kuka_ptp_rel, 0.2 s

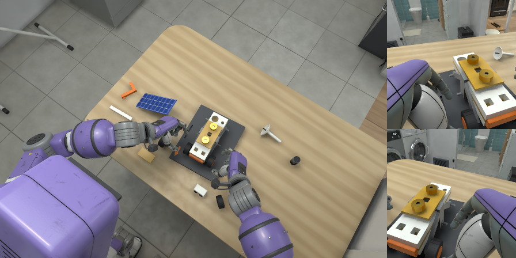R joints 97 56 -89 114 53 -38 74, 515 -88 94, -6 50 -87, 99 12 0, 33, tips 15 13 125, 14 80 126, 6 43 74, -10 40 66. L joints 56 39 -41 121 32 -70 69, 503 63 90, 4 -49 -87, -100 -9 0, 33, tips 15 -14 124, 15 -80 126, 7 -44 74, -10 -40 66. Torso joints 430. Base. Camera 271 -150 1058, 28 19 -94, 58 -82 0

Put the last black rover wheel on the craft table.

R: PTP_REL {A1 -1.23, A2 -0.68, A3 0.36, A4 -0.15, A5 -2.73, A6 -0.29, A7 2.35}
L: PTP_REL {A1 -0.40, A2 -0.48, A3 -0.21, A4 -0.83, A5 -0.27, A6 0.88, A7 -0.11}
L: GRIP(33.3)
